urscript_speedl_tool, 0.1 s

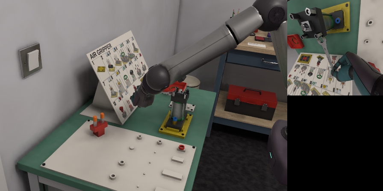R 10 456 938, -39 11 92, 10 99 -7, 0, tips 16 41 124, 16 54 125, 6 45 63, -10 43 56, -22 42 51. Base. Camera 588, 3 46 89, 100 -6 0

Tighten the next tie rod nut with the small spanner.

speedl(in_tool([0.033, 0.007, -0.023, 0.00, 0.00, 0.00]), a=5)
rq_move(255)
set_thumb([0.000, 0.000, 0.000])
set_index([0.000, 0.000, 0.000])
set_middle([0.000, 0.000, 0.000])
set_ring([0.000, 0.000, 0.000])
set_little([0.000, 0.000, 0.000])
set_base([0.000, 0.000, 0.00])
